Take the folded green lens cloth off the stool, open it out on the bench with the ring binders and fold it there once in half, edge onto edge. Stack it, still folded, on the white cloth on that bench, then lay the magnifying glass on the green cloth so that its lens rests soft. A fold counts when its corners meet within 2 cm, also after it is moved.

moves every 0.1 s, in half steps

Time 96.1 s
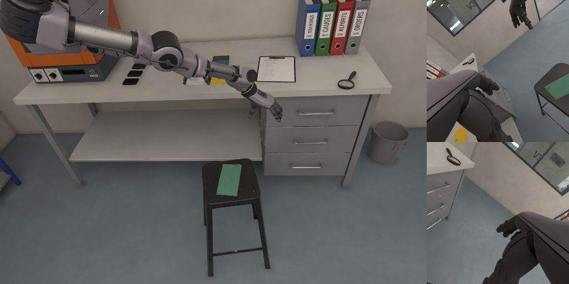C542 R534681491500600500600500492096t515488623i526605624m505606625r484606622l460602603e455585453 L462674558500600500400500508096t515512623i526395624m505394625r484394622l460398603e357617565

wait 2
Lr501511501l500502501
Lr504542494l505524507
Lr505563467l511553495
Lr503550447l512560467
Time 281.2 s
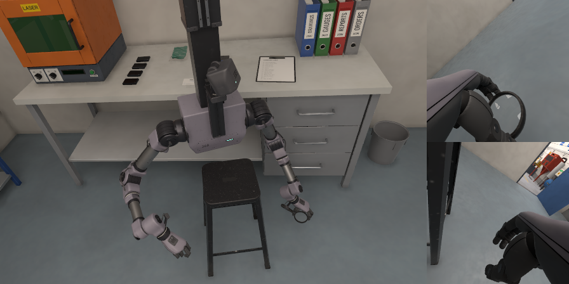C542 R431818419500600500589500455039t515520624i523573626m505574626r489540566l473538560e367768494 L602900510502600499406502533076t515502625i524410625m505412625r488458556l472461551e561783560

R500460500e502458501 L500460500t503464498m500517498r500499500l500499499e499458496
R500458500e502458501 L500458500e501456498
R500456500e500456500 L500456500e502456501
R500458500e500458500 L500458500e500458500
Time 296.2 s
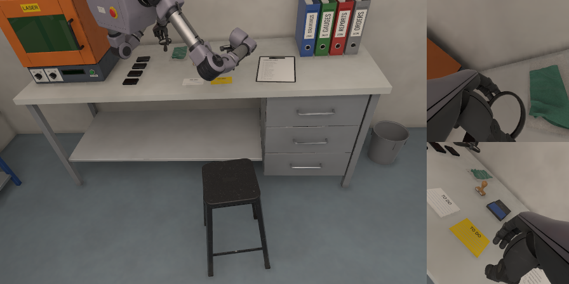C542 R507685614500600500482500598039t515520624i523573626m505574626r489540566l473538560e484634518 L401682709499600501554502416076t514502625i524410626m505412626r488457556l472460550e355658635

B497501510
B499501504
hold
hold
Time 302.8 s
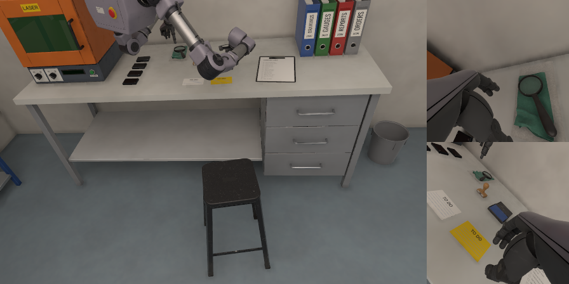C542 R505685616500600500481500598039t515520624i523573626m505574626r489540566l473538560e484634519 L412683716501600500553500415096t515510624i526397625m505397625r489460566l473462559e367656639

hold
hold
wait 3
L502500501
hold
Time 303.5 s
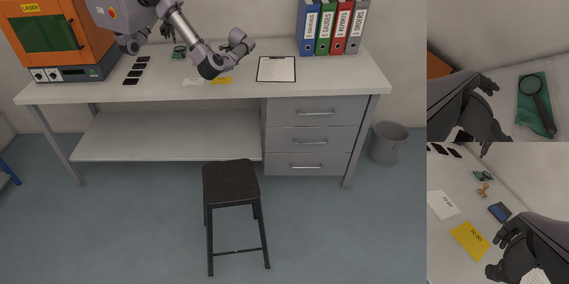C542 R505685616500600500481500598039t515520624i523573626m505574626r489540566l473538560e484634519 L412683716501600500553499415096t515510624i526397625m505397625r489460566l473462559e367656639

L502500501
hold
hold
hold
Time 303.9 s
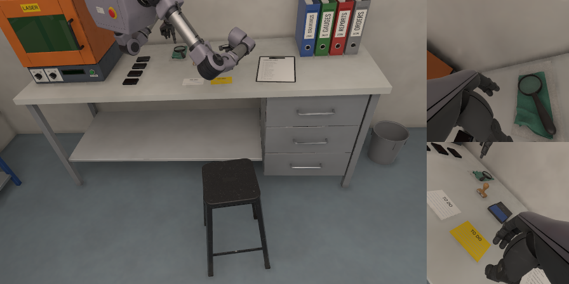C542 R505685616500600500481500598039t515520624i523573626m505574626r489540566l473538560e484634519 L412683716501600500553499415096t515510624i526397625m505397625r489460566l473462559e367656639

hold
hold
hold
hold
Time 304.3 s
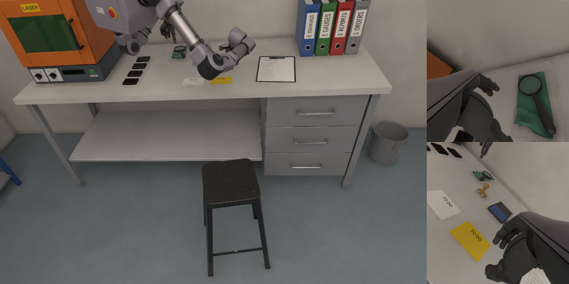C542 R505685616500600500481500598039t515520624i523573626m505574626r489540566l473538560e484634519 L412683716501600500553499415096t515510624i526397625m505397625r489460566l473462559e367656639

done
